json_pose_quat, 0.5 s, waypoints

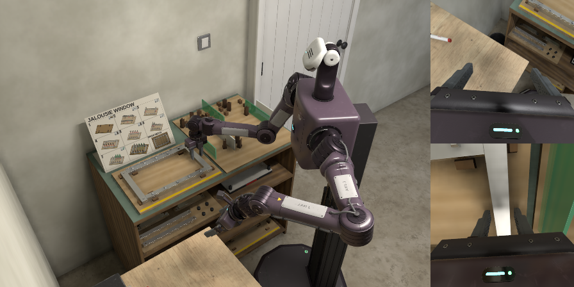R 544 -374 40, 1 1 -100, -85 -53 -1, 44. L 474 274 265, 56 -32 -77, -50 -87 0, 110. Base. Camera 502 1242 1425, -3 -78 -63, -100 5 -2
{"right": {"position": [0.544, -0.374, 0.040], "rotation": [0.005, -0.874, 0.485, -0.002], "gripper": 0.044}, "left": {"position": [0.474, 0.274, 0.265], "rotation": [0.090, 0.908, -0.243, 0.330], "gripper": 0.110}, "base": [0.000, 0.000, 0.000]}

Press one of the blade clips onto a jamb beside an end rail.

{"right": {"position": [0.493, -0.391, 0.120], "rotation": [0.001, -0.807, 0.590, 0.000], "gripper": 0.030}, "left": {"position": [0.473, 0.274, 0.265]}, "base": [-0.001, 0.000, 0.000]}
